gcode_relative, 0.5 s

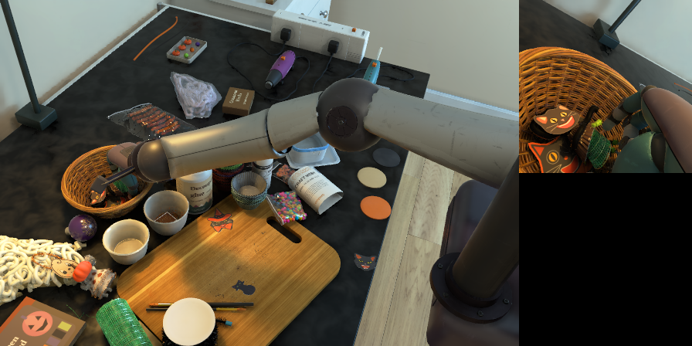R 131 789 35, 10 18 -98, 47 86 21, 33, tips 15 13 125, 15 80 126, 6 43 69, -10 40 60, -22 40 54. Camera -440 291 793, 67 23 -70, 38 -92 6

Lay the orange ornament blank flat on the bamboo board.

G91 G1 X0.4 Y-0.2 Z19.0 A0.0 B0.0 C0.0 S32.6
M100 (middle) 0.0 1.0 2.9
M100 (ring) 0.2 -0.2 2.5
M100 (little) 0.8 -0.9 4.6
